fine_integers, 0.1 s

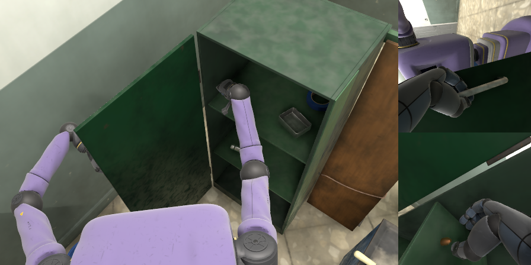R 775 -280 916, 27 -24 -93, 85 51 12, 38, tips 17 14 105, 26 67 107, 7 67 107. L 519 178 914, 3 -83 -56, 100 3 0, 0, tips 17 -38 103, 26 -41 104, 7 -41 104. Camera -119 -165 2031, 55 2 -84, -9 -99 -8
77537,-28030,91630,13940,23976,-1036,3757,1688,1360,10514,2632,6677,10656,718,6677,10656,51901,17752,91363,16069,16515,-8444,0,1670,-3834,10321,2632,-4087,10375,718,-4090,10377

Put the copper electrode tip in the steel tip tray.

77954,-28888,90065,14630,24087,-970,3770,1704,1348,10515,2632,6686,10655,718,6686,10655,51795,18164,91413,16050,16557,-8394,0,2204,-6683,8548,2632,-2265,8966,718,-3265,9866
